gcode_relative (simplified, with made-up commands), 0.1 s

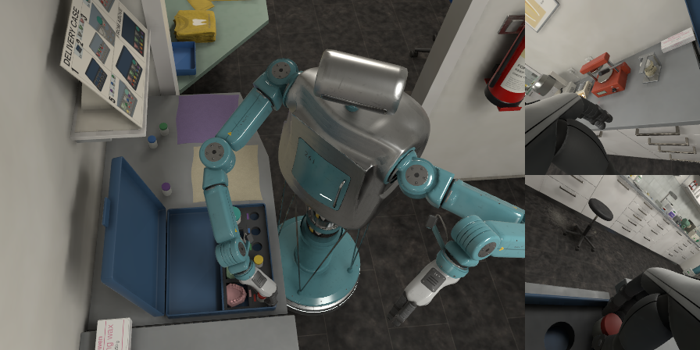R 452 100 44, 0 0 -100, -18 98 0, 24, tips 15 26 125, 21 65 126, 4 66 125. L 329 415 419, 0 0 -100, -100 0 0, 96, tips 15 12 123, 21 -106 124, 4 -106 125. Base. Camera 827 399 1454, -40 -36 -84, -71 70 4

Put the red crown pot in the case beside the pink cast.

T1 G91 G1 X0.0 Y0.0 Z0.0 A0.0 B0.0 C0.0 S26.1
T1 M100 (thumb) -0.1 -0.9 -0.2
T1 M100 (index) 0.4 1.1 0.1
T1 M100 (middle) 0.0 1.6 0.1
